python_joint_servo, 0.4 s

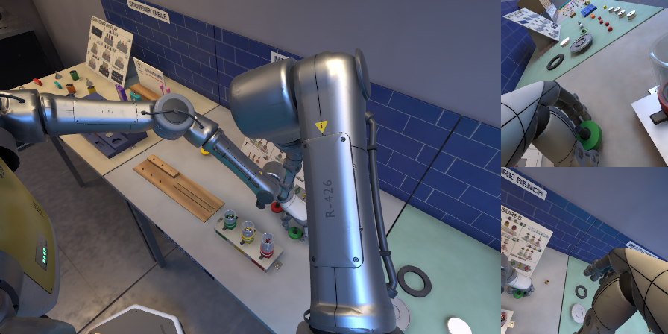R joints 76 63 -35 105 -110 100 -129, 600 -207 500, 0 0 -100, 100 0 0, 104, tips 9 -10 133, 25 112 135, 7 113 135, -11 113 131. L joints 80 11 -112 52 119 -16 -18, 736 -70 19, 0 0 -100, -50 87 0, 43, tips 14 -21 134, 26 -80 135, 7 -79 135, -11 -43 71. Torso joints 869. Base. Camera 331 -461 892, 35 60 -72, 87 -50 1
right.servo_j([1.331, 1.099, -0.610, 1.837, -1.916, 1.745, -2.260])
right.gripper.move(0.104)
right.move_thumb(0.009, -0.010, 0.133)
right.move_index(0.025, 0.112, 0.135)
right.move_middle(0.007, 0.113, 0.135)
right.move_ring(-0.011, 0.113, 0.131)
left.servo_j([1.401, 0.186, -1.962, 0.905, 2.082, -0.287, -0.309])
left.gripper.move(0.043)
left.move_thumb(0.014, -0.021, 0.134)
left.move_index(0.026, -0.080, 0.135)
left.move_middle(0.007, -0.079, 0.135)
left.move_ring(-0.011, -0.043, 0.071)
torso.move(0.869)
base.move(0.000, 0.000, 0.000)

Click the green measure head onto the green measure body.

left.gripper.move(0.025)
left.move_thumb(0.014, -0.028, 0.133)
left.move_index(0.026, -0.075, 0.135)
left.move_middle(0.007, -0.075, 0.134)
